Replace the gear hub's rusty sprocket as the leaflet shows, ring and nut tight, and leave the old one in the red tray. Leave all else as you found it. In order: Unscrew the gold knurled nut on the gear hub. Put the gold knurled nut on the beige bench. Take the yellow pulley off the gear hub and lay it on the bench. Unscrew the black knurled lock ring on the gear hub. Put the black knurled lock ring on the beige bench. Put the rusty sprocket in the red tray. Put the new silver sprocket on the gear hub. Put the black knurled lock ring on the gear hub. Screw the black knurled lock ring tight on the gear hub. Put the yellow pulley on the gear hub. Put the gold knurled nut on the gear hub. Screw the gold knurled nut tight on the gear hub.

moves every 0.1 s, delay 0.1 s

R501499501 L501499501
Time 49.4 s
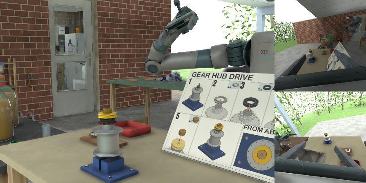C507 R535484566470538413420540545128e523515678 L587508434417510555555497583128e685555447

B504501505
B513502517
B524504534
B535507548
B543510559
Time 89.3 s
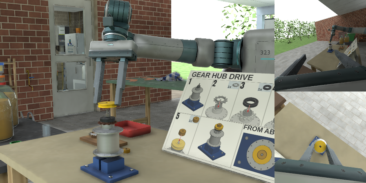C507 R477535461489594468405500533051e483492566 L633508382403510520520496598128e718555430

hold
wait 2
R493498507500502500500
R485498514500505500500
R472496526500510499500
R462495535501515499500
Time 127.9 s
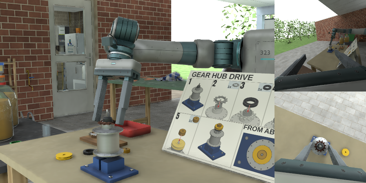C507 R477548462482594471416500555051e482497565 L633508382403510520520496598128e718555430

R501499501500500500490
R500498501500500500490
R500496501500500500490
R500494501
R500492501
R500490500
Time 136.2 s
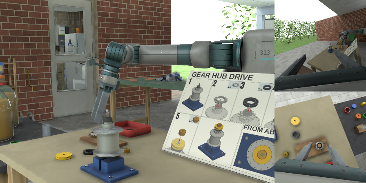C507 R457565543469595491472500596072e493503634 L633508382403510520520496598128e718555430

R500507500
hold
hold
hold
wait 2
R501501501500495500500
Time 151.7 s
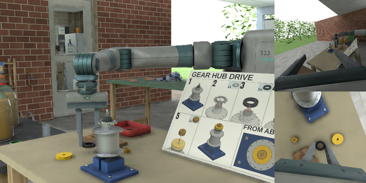C507 R457577504500600500400500492042e480506587 L633508382403510520520496598128e718556430

hold
hold
R501489501500495500500
R501477500500490500500
R501460500500484500500
R501447500500480500500
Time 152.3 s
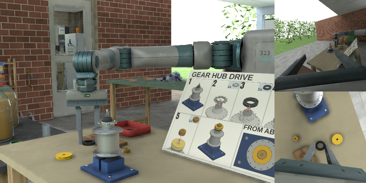C507 R457574505500600500401500487042e480505587 L633508382403510520520496598128e718556430

R502438500500477500500
R503434499500477500500
R505434493500477501500e501472482
R508436486500477501500
R514444474501476500500
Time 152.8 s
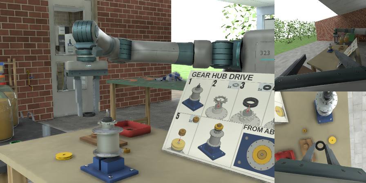C507 R458545503500600499412500453042e481494583 L633508382403510520520496598128e718555430

R519454464501476500500
R524469454501476500500e508477450
R527481448500477501500e510478449
R528490444499477501500e512484447
R528497442499477500500e514492444
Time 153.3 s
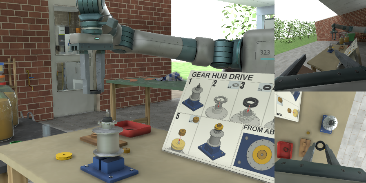C507 R467530485500600501434500425042e484484563 L633508382403510520520496598128e718555430

R526504445499477500500e515498446
R522511451499477500500
R515519466499480501500
R508524481499485500500
R503523493500491500500
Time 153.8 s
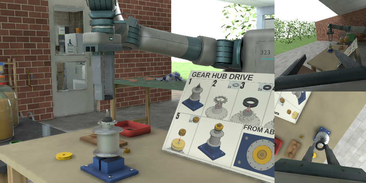C507 R476534463500600500463500407042e489486546 L633508381403510520520496598128e718555430

R501518499
R501514501
R501511501
R500506501499500500500
hold
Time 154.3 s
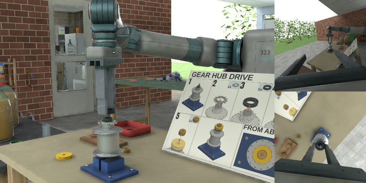C507 R477542462500600500468500405042e488489546 L633508382403510520520496598128e718555430

hold
hold
R501500501
R501501501
R501502501
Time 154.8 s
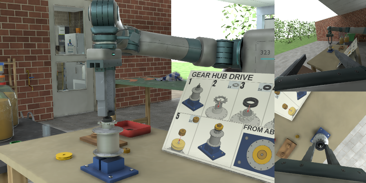C507 R477542462500600500468500405042e488489546 L633508382403510520520496598128e718555430

R500503501
R500505501
R500506501
R501506501
R501505501
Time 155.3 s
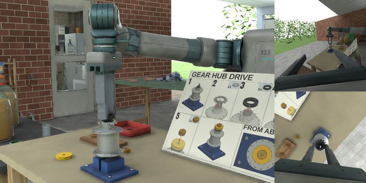C507 R477545462500600500468500405042e488490546 L633508382403510520520496598128e718555430

hold
hold
hold
R501500501500523500500
R501500501500546500500
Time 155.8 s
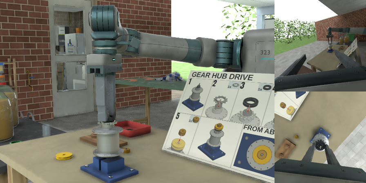C507 R477546462500600500467500406042e488491546 L633508382403510520520496598128e718555430

R501501501500562500500
R501500501500566500500
R501500501500567500500e501498497
R501500501500567500500
R500500501500567500500
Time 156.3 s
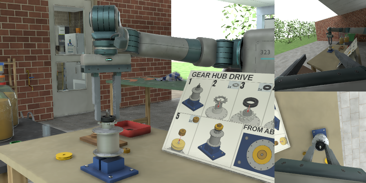C507 R477546462500600500402500479042e488490546 L633508382403510520520496598128e718555430

R500500501500568500500
R500500501500568500500
R499500501500568500500
R499500500500568500500e503495497
R499500500499568500500
